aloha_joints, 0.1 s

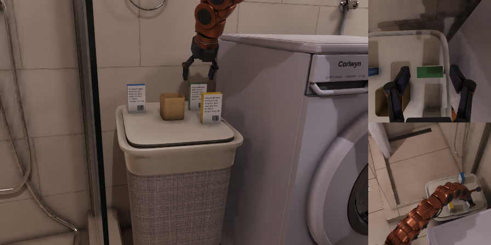R joints -34 18 4 11 -24 19 -138, 755 297 726, 50 -4 -87, -9 -100 0, 74. Torso joints 305. Camera -131 657 893, 89 -32 -32, -33 -94 3
[-0.594, 0.310, 0.062, 0.201, -0.417, 0.330, -2.413, 0.77, 0.305]

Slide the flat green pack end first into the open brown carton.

[-0.586, 0.313, 0.056, 0.215, -0.426, 0.310, -2.384, 0.77, 0.305]
